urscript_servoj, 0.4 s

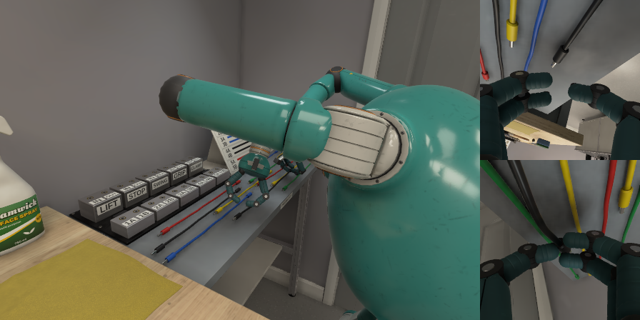R joints 117 51 -104 123 -100 91 -78, 418 -191 884, 21 -46 -86, 97 -3 26, 1, tips 0 -10 129, 12 11 131, -12 6 130. L joints 111 47 -93 122 -82 100 -45, 344 168 897, -8 50 -86, -79 -56 -25, 16, tips 0 17 129, 12 -16 130, -12 -16 131. Torso joints 440. Base. Camera -106 659 1262, 65 -69 -33, -72 -69 3
servoj([2.0347, 0.8852, -1.8196, 2.1524, -1.7483, 1.5888, -1.3553]) # right
rq_move(253) # right
set_thumb([0.000, -0.010, 0.129]) # right
set_index([0.012, 0.011, 0.131]) # right
set_middle([-0.012, 0.006, 0.130]) # right
servoj([1.9287, 0.8234, -1.6206, 2.1219, -1.4374, 1.7532, -0.7844]) # left
rq_move(223) # left
set_thumb([0.000, 0.017, 0.129]) # left
set_index([0.012, -0.016, 0.130]) # left
set_middle([-0.012, -0.016, 0.131]) # left
set_torso([0.440])
set_base([0.000, 0.000, 0.0000])

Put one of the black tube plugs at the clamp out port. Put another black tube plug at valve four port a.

rq_move(255) # right
set_thumb([0.000, 0.001, 0.121]) # right
set_index([0.012, -0.008, 0.115]) # right
set_middle([-0.012, 0.011, 0.133]) # right
servoj([1.9071, 0.8173, -1.6379, 2.0876, -1.4866, 1.7452, -0.8419]) # left
set_thumb([0.000, 0.017, 0.130]) # left
set_middle([-0.012, -0.017, 0.130]) # left
set_base([0.000, 0.000, 0.0002])
